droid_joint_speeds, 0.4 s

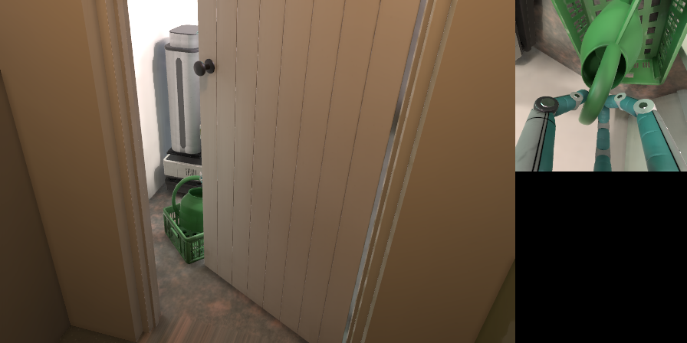R joints 70 60 80 -32 -96 11, 115 -565 367, -54 -8 -84, 13 -99 1, 19, tips 0 -28 147, 11 7 143, -6 8 144. Torso joints 94. Camera 750 -2188 1435, -19 84 -50, 97 25 5

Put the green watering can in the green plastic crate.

[0.00, 0.000, 0.000, 0.00, 0.00, 0.00, 0.98, 0.000, 0.000, 0.000, 0.000, 0.000, 0.000, 0.000, 0.000, 0.000, -0.100]
